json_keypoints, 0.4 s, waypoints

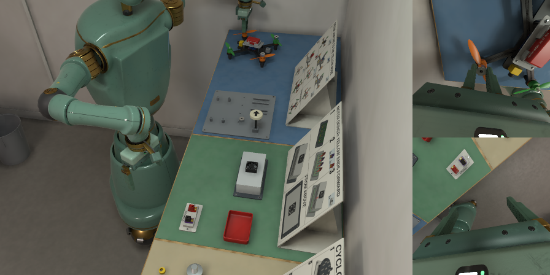R 539 -435 1067, 0 0 -100, 0 -100 0, 110. L 178 658 929, 0 0 -100, 32 -95 0, 21. Base. Camera 1234 -984 2006, -46 56 -68, 80 60 -4
{"right": {"points": [539.1, -434.7, 1186.7, 539.1, -369.6, 1066.7, 539.0, -499.6, 1066.7]}, "left": {"points": [178.2, 658.6, 1049.3, 184.7, 638.8, 929.3, 171.5, 677.9, 929.2]}, "base": [0.0, 0.0, 0.000]}

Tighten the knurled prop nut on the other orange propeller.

{"right": {"points": [539.3, -434.9, 1186.5, 539.3, -369.8, 1066.5, 539.2, -499.8, 1066.5]}, "left": {"points": [177.8, 658.4, 1049.8, 168.8, 642.6, 929.9, 186.0, 673.7, 929.8]}, "base": [0.2, -0.1, 0.000]}
